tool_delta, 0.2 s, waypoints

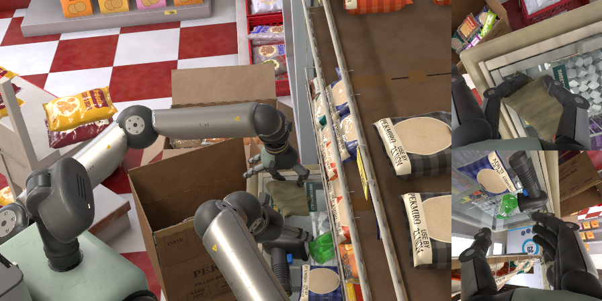R -20 1101 1127, 23 79 57, -93 0 37, 72, tips 0 -72 145, 23 17 147, 0 18 147, -23 17 147. L 17 1267 1483, 11 96 27, 91 1 -42, 31, tips 0 38 145, 23 -105 127, 0 -11 146, -23 -103 129. Camera 2109, -7 61 79, 99 11 0

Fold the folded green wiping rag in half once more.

R500500500500500500501t500500500i500500500m500500500r500500500 L500499501500500501507t500506500i500499499m500499501r500500500
